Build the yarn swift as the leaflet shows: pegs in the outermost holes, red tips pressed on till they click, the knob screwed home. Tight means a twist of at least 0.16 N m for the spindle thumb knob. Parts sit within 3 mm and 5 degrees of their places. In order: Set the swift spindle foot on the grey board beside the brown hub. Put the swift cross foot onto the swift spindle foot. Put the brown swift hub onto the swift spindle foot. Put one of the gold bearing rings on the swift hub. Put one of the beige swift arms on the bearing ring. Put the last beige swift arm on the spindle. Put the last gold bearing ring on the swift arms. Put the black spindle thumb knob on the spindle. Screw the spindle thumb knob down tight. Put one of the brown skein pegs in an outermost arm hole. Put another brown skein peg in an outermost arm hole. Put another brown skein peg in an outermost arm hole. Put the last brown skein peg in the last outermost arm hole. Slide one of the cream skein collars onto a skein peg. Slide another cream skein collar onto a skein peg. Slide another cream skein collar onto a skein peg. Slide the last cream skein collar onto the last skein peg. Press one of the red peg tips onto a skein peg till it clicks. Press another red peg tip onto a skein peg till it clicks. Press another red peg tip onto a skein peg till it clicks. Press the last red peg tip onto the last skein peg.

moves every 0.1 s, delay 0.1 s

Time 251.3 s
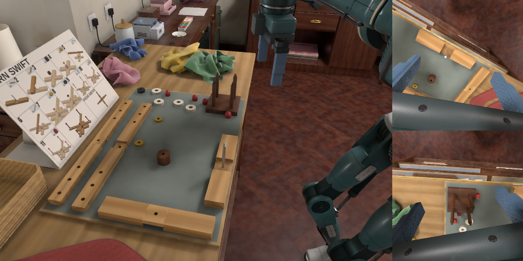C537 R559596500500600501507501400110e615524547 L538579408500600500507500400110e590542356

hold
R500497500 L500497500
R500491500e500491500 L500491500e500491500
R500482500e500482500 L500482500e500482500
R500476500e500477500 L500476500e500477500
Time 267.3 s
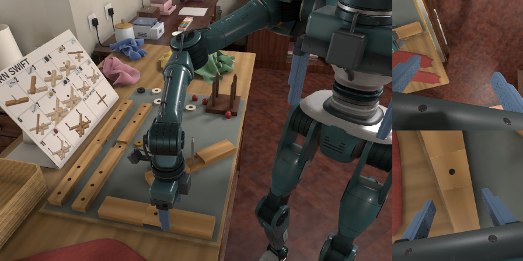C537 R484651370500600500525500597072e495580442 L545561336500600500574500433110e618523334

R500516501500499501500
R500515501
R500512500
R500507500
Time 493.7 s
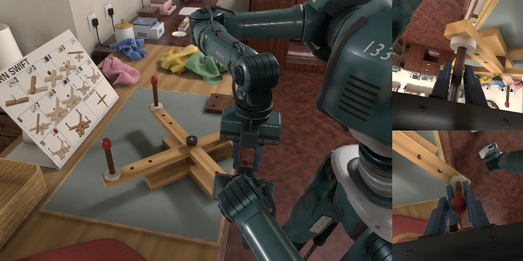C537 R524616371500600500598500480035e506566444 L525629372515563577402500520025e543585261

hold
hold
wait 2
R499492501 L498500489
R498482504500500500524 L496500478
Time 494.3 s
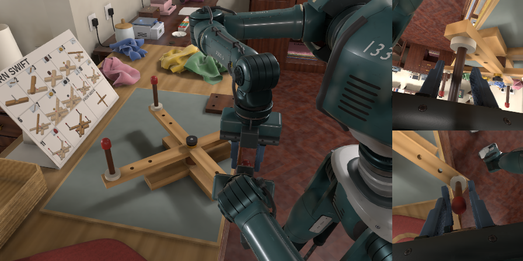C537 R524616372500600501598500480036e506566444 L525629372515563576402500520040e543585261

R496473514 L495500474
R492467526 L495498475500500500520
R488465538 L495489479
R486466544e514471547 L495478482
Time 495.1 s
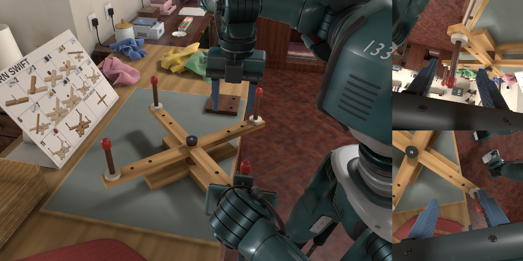C537 R517593394500600500598500480060e513551468 L521616353515563576402500519060e556575251

L492455474
L493457474
L494463478
L495472484
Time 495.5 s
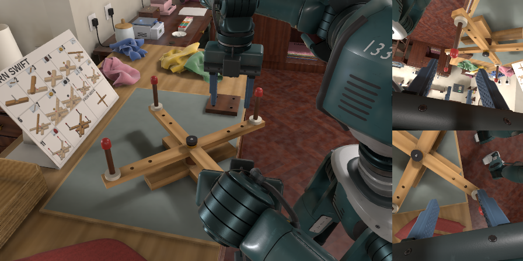C537 R517592395500600501598500481060e514551469 L517597342516562577402500520060e561567247

L497484491
hold
hold
hold
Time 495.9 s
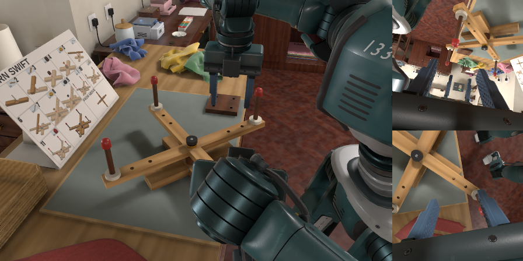C537 R517592395500600501598500480060e514551469 L516589337516562577402501520060e563564246

hold
hold
L500501501
hold
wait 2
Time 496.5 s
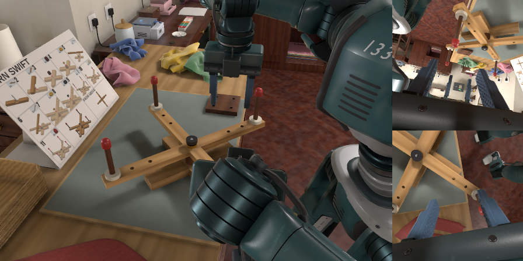C537 R517592395500600501598500480060e514550469 L516589338516562577402501520060e563565247

hold
hold
hold
hold
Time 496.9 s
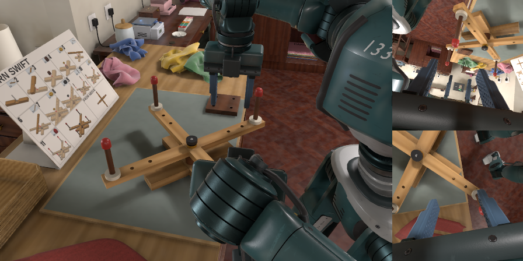C537 R517592395500600501598500480060e514550469 L516589338516562577402501520060e563565247

hold
hold
hold
hold
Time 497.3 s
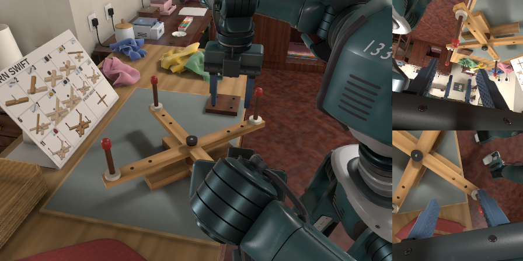C537 R517592395500600501598500480060e514550469 L516589338516562577402501520060e563565247

done
